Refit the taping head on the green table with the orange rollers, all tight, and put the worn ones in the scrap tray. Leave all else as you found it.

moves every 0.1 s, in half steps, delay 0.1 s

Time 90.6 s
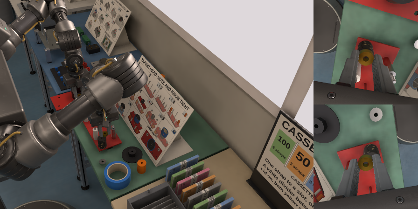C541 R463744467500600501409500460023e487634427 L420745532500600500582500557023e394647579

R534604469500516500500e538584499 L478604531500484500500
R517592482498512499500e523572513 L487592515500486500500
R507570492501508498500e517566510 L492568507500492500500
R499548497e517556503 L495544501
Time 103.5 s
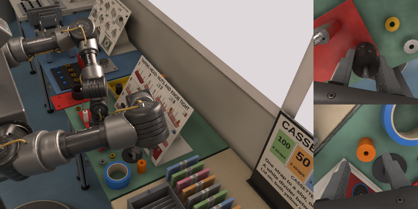C541 R498745448500600500400500501052e500643395 L455755475500600500481500402034e437655525

L500446500
L500426500
L500422500
L499416502e476434502
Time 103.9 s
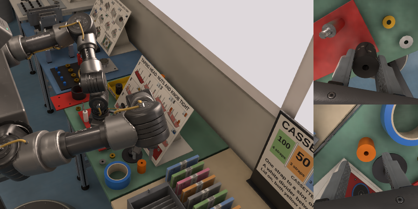C541 R498745448500600500400500501052e500643395 L455745475500600500481500402034e434646526

L498408508500498500500
L492400530
L484398560500496500500
L474418593502496501500
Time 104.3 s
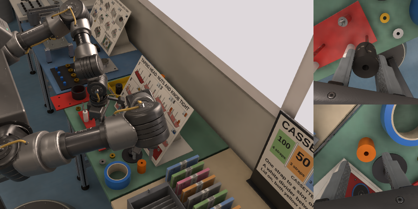C541 R498745447500600500400500501052e500644395 L454724480501600500482500402034e426633531

L466444616499494502500
L463472629
L466488632500494500500e423490601
L472496634502494501500
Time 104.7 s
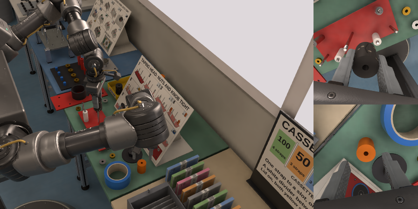C541 R498745448500600500400500501052e500644394 L448717503500600499486499401034e412628551

L481496634502494501500
L494498635502496501500
L511498633502496501500
L531500631500494500500
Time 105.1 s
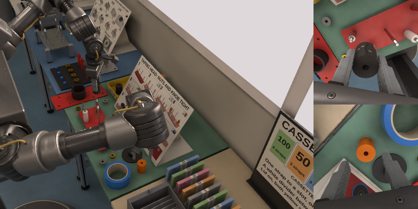C541 R498745447500600500400500501052e500644394 L445716526500600500489500401034e399630566

L547500626500494500500e481510521
L563502619503494499500e505508503
L576502613503494499500e526510487
L583510608503494499500
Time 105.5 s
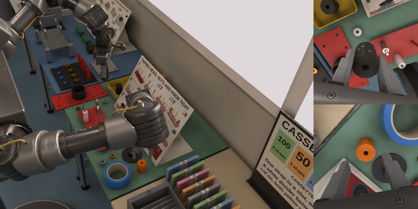C541 R498744448500600500400500501052e500643395 L457717552499600499493499400034e399632568

L585522604
L580546594503496499500
L572570583502496497500
L555598564502494497500
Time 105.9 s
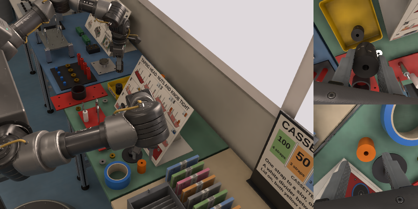C541 R498745448500600500400500501052e500643395 L470722569499600499496499400034e411641562

L539610545
L523602525503496499500
L513578510e523566497
L507544500
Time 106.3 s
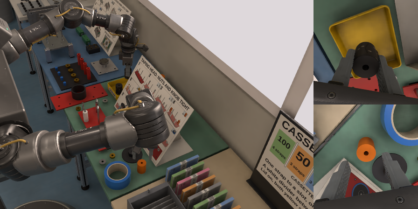C541 R498745448500600500400500501052e500643395 L477741578500600500499500400034e418656560

hold
hold
hold
L501522498
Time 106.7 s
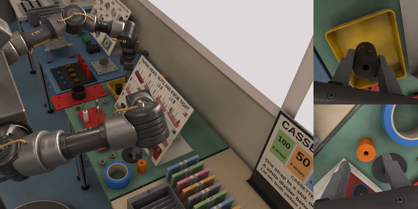C541 R498745448500600500400500501052e500644395 L477745577500600500499500400034e419658561

L501542498
L501556498
L501550498
L499542497
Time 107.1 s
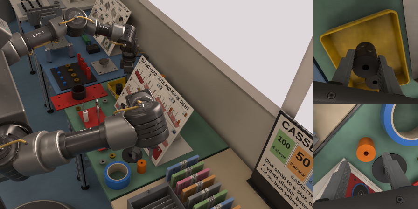C541 R498745448500600500400500501052e500644395 L477753577500600500499500400034e420664560

L501530498e503532502
L500516500
hold
hold
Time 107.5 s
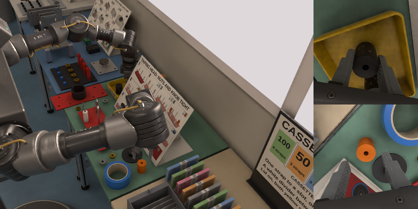C541 R498745448500600500400500501052e500643395 L477758577500600500499500400034e420668561

hold
L500500500500500500517
hold
hold
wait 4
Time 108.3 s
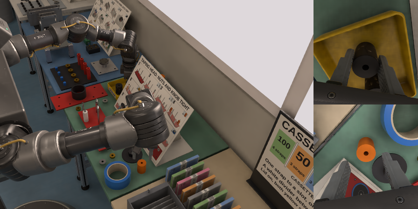C541 R498745448500600500400500501052e500643395 L477758577500600500499500400051e420669561

hold
L500486500
L500460500
L502428504499488497500
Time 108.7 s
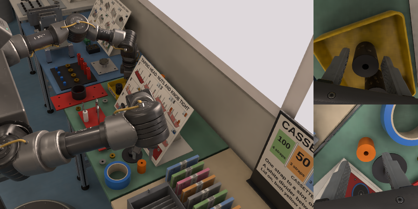C541 R498745448500600500400500501052e500643395 L478756577500600500499500400051e420667561

L505402507500468493500
L508382514500442488500
L512370519499424486500e471426511
L516366525497410482500e471422506
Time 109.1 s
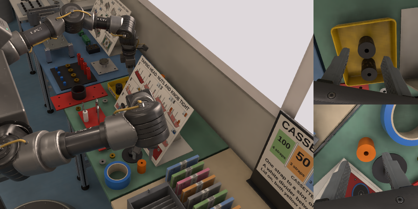C541 R498745448500600500400500501052e500643395 L479735579507600501531499405051e415655563

L519362527493402480500e472424500
L523362529488396477500e473428494
L524366530483394477500e478434485
L531370534480392475500e494444474
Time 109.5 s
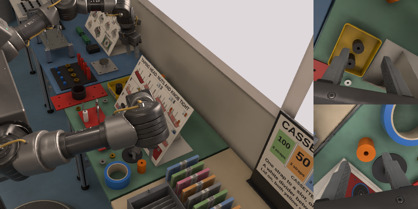C541 R498745448500600500400500501052e500644395 L484705586522598503586482453051e410641563

L541380537475394474500e519462455
L552414539474402476500e540490447
L561462535476414477500e558528448
L562526529473418478500e543554481
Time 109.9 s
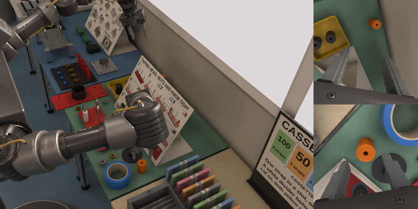C541 R498745447500600500400500501052e500643395 L492691592533594505594466510051e416638553

L560582520468410475500e507566532
L554616515460404473500e477576568
L547628511455400470500e462592582
L543628506453404469500
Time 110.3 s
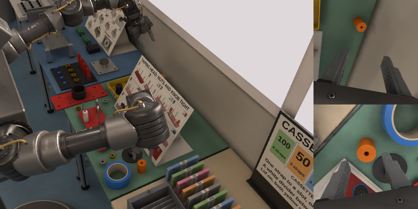C541 R498745448500600500400500501052e500644395 L502709595545589507563463569051e416652562

L541632501452408468500
L539628497452418470500
L534630497453424473500
L530616496458436476500
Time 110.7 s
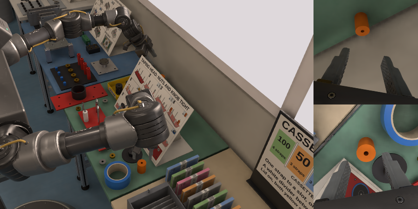C541 R498745448500600500400500501052e500643394 L510734595557582509508484598051e412674570

L523594497469454482500
L514560496480472486500
L506530497
hold
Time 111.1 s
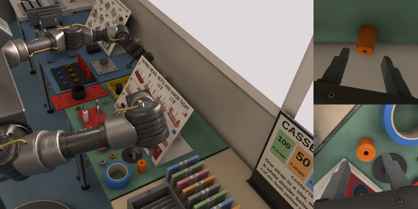C541 R498745448500600500400500501052e500644395 L513748594562578510484500599051e411686570

L500498500500500500500
hold
hold
hold
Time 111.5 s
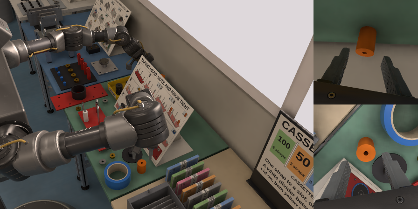C541 R498745448500600500400500501052e500644395 L513748594562578510484500599051e412686569

hold
R501516498 L511510502
R501530498 L519520504
R501538498 L521526503
R501532498 L519522504
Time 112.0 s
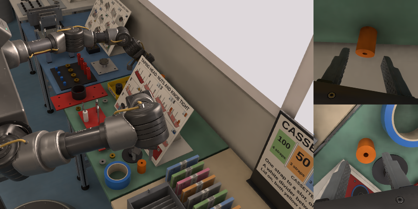C541 R498748447500600500400500501052e501647395 L515750594562578509484501599051e416687564

R498524499 L515518502
R497520501 L512518502501498498500
R499520502 L514522503e537512447
R500524500 L516520504e535516446
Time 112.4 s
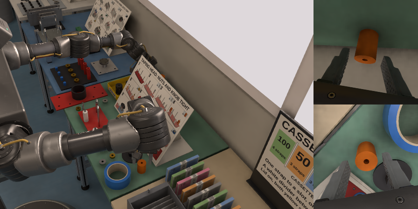C541 R498754447500600500400500501052e502650396 L518755595562578510483501599051e423688555

R500524500e509532496 L519514504e522522457
R501524498 L518514505e511532472
R500522500500500500460 L513518501502500501460
R500512500500500500460 L507514500502500501460
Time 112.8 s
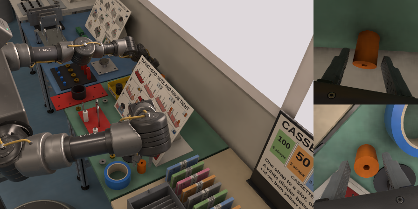C541 R498758447500600500400500501046e503655396 L522758596562578510484500599049e427693549

R499504502500500500460 L503506499500500500460
R500500500500500500490 L499502502500500500465
R500500500500500500490
R500500500500500500490 L499502502500500500500
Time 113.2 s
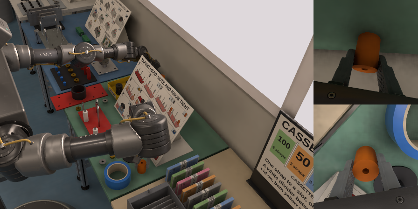C541 R498759447500600500400500501035e503656396 L522758595562578510484500599034e427695548

hold
hold
hold
hold
R499482502 L495486501502502501500e504482500
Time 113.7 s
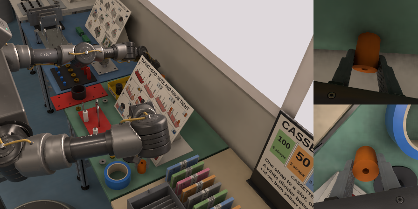C541 R498759447500600500400500501035e503656396 L522758595562578510484500599034e426695549

R496466502 L489470499502506501500e505462507
R494452503500498500500 L484458491501508503500e495444525
R488452505 L477458484499510506500e473438556
R481446512500496500500 L462458478499516506500e436446595
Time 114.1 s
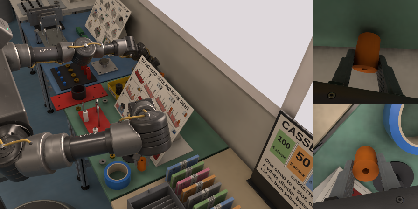C541 R497751448500600500400500500035e502650395 L520752594561579508488499599034e425686553

R471444518500494500500 L450458474499522506500e420456604
R466440522500494500500 L442454472500524504500e416468595
R456438528500494500500 L430456465500530507500
R437436538500492500500 L409456450500540507500
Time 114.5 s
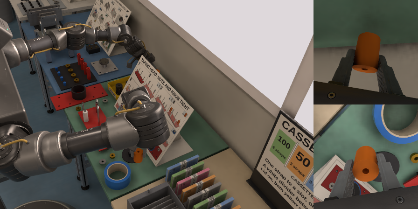C541 R492742451500600500400500497035e500643398 L511745590559580501500499600034e410679572

R413442551500488500500 L389458436499550509500
R393460566500488500500 L374464430497556505500
R385484572500488500500e464480599 L369474423495560504500
R388504572499490502500e462494607 L372482418493560500500
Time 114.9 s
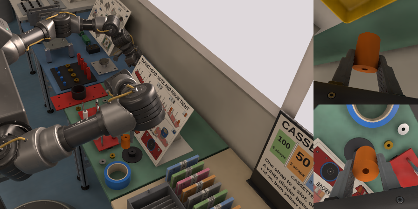C541 R473732464501600500401501489035e494636412 L487737577553583480537498593034e389675586

R400514562499490502500e463504601 L377488409492558498500
R418518550e468510583 L377496404493556496500
R442514533502496501500 L379500401491550495500
R469508517 L382500400491542495500
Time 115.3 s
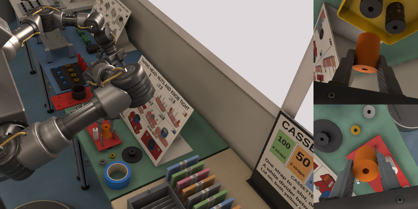C541 R458735473500600499401500485035e487637429 L467735562545581463565499576034e372675592

L387500396491532495500
R500498500 L393502393495518497500e429510512
L396500392e438504511
L397500390e448500507
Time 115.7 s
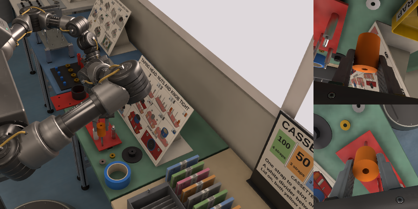C541 R455735475500600500401500484035e487637430 L444735540541578453577498564034e357677595

L406500402
L425500418
L449500441
L473502466
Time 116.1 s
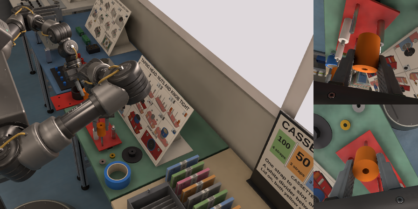C541 R455735475500600500401500484035e487638430 L430734526541578452577498564034e352678596

hold
hold
hold
R498502499 L500502500
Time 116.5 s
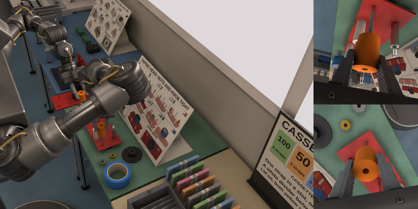C541 R455735475500600500401500484035e487638430 L428735523540578452577500564034e352678596

R498506499 L501506498
R498510499500498500500 L501510498
R500512500 L501512498
R500512500 L500512500
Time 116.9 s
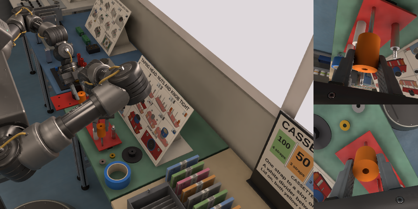C541 R455737475500600500401500483035e487639430 L428736523540578452577500563034e352679595

R500512500 L500512500
R500512500 L500512500
R500512500 L500512500
R500510500 L498510499
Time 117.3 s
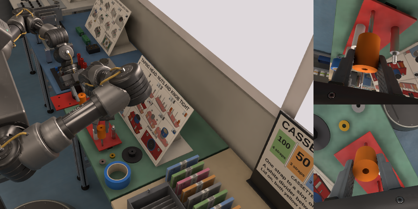C541 R455740475500600500401500483035e487641431 L428739523540578452577500564034e352681595

hold
hold
L500500500
hold
R501504498 L501504498
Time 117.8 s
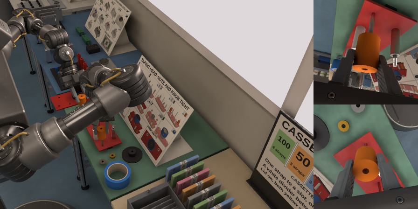C541 R455740475500600500401500483035e488641431 L428740523540578452577500564034e352681595

R501522498 L501524498
R501544498 L500546500
R500558500 L500560500
R499558502 L500558500
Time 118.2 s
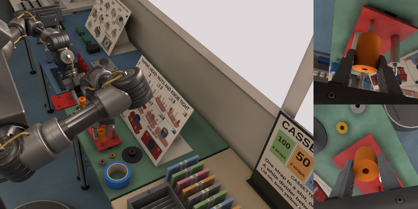C541 R455748475499600500401500483035e489647433 L428748523540578452577500563034e352685595

R498548499 L500548500
R498534499 L500532500500500500500
R501518498501500498500 L500516500
hold
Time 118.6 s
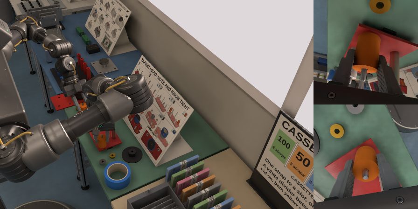C541 R455754475500600500401500483035e490653435 L428754523540578451577500563034e352690595

L501502498
hold
L500500500
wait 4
R500500500500500500517 L500500500500500500518
hold
